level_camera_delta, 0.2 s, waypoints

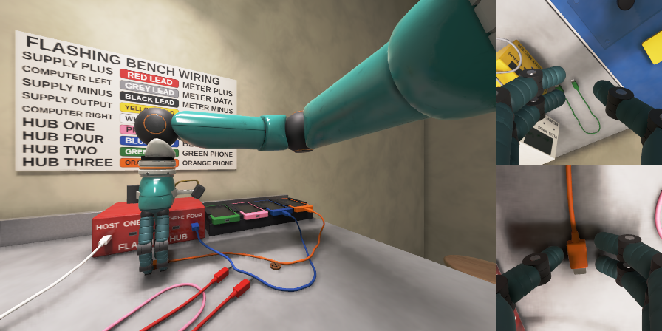R -165 166 301, 0 100 0, 37 0 -93, 27, tips 0 -22 145, 12 21 146, -12 22 146. L -476 -49 -231, -20 98 7, -32 0 -95, 24, tips 0 21 146, 12 -20 147, -12 -20 147. Base. Head -45 0. Camera 185, 0 0 100, 100 0 0

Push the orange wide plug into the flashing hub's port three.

R499500500501498500501t500500500i500500500m500500500 L500500500500500500499t500500500i500501500m500500500 B500500500
